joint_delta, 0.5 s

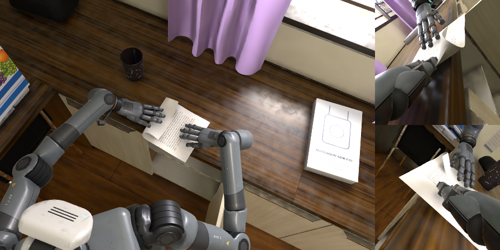R joints -31 40 40 122 89 -83 -55, 340 -470 739, 11 4 -99, 70 70 11, 28, tips 58 103 74, 33 142 96, 6 153 101, -22 144 97. L joints 74 -2 -59 45 105 -60 -69, 538 -254 728, 0 -22 -97, 38 90 -21, 30, tips 58 -103 74, 34 -144 95, 6 -155 100, -22 -145 96. Torso joints 491. Camera -48 -201 1883, 39 -19 -90, -33 -94 5

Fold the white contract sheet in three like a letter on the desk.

R500507491498489499506486t500500500i500501500m500491509r500500500 L559469439458529585590498t500500499i500501502m500502502r500501501
